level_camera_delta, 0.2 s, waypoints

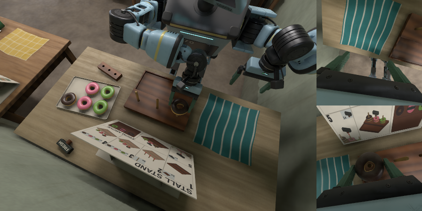R 99 569 263, -19 86 -46, -92 0 39, 80. L 363 484 315, 0 100 0, -94 0 34, 110. Base. Camera 1509, 0 91 42, 100 0 0

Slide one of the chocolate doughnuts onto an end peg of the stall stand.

R501516499500500500498 L500500500
